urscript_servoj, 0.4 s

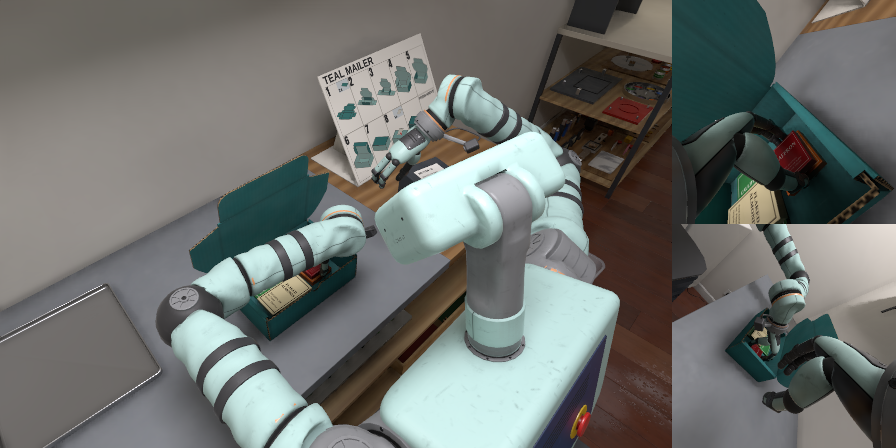R joints 50 82 3 121 142 -92 -3, 444 -236 1043, 28 9 -96, 17 98 14, 36, tips 12 15 104, 17 64 105, 4 64 105. L joints 104 27 -75 105 91 -116 136, 499 -64 877, 1 2 -100, -100 2 -1, 49, tips 13 -8 105, 18 -70 106, 4 -70 105. Torso joints 143. Base. Camera 23 332 1575, 52 -51 -68, -70 -71 0
servoj([0.8790, 1.4296, 0.0591, 2.1067, 2.4714, -1.6003, -0.0497]) # right
rq_move(141) # right
set_thumb([0.012, 0.015, 0.104]) # right
set_index([0.017, 0.064, 0.105]) # right
set_middle([0.004, 0.064, 0.105]) # right
servoj([1.8072, 0.4783, -1.3153, 1.8356, 1.5954, -2.0186, 2.3722]) # left
rq_move(99) # left
set_thumb([0.013, -0.008, 0.105]) # left
set_index([0.018, -0.070, 0.106]) # left
set_middle([0.004, -0.070, 0.105]) # left
set_torso([0.143])
set_base([0.000, 0.000, 0.0000])

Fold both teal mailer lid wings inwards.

servoj([0.8801, 1.4303, 0.0586, 2.1082, 2.4712, -1.5996, -0.0483]) # right
rq_move(140) # right
servoj([1.8457, 0.5296, -1.2835, 1.9112, 1.6588, -2.0303, 2.3519]) # left
rq_move(49) # left
set_thumb([0.013, 0.000, 0.105]) # left
set_index([0.018, -0.079, 0.106]) # left
set_middle([0.003, -0.077, 0.105]) # left
